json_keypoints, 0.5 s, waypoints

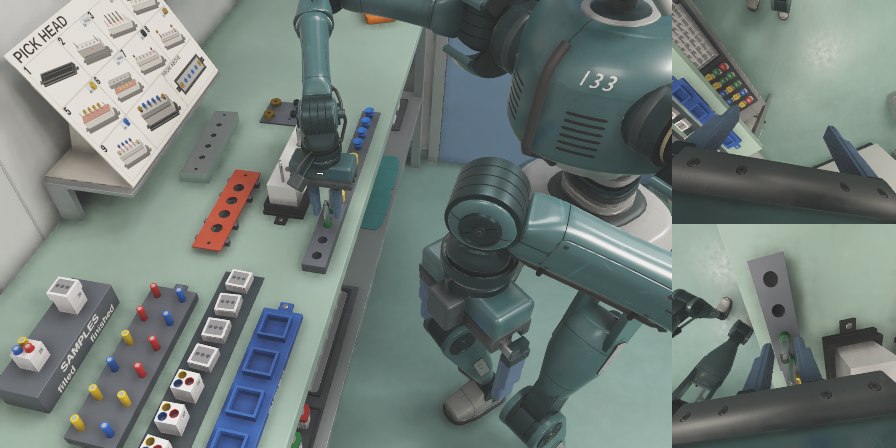R 381 -240 52, 0 0 -100, 71 -70 0, 28. L 466 229 265, 0 0 -100, 0 100 0, 110. Base. Camera 745 491 822, -33 -63 -70, -86 51 -6
{"right": {"points": [381.4, -240.3, 172.4, 364.3, -223.0, 52.4, 398.3, -256.7, 52.3]}, "left": {"points": [465.6, 229.4, 384.7, 465.5, 294.4, 264.6, 465.7, 164.4, 264.7]}, "base": [0.0, 0.0, 0.000]}

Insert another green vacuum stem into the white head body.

{"right": {"points": [381.5, -240.2, 172.3, 374.4, -232.7, 52.4, 388.6, -246.8, 52.3]}, "left": {"points": [465.6, 229.5, 384.6, 465.4, 294.4, 264.6, 465.6, 164.4, 264.7]}, "base": [-0.1, -0.1, 0.000]}
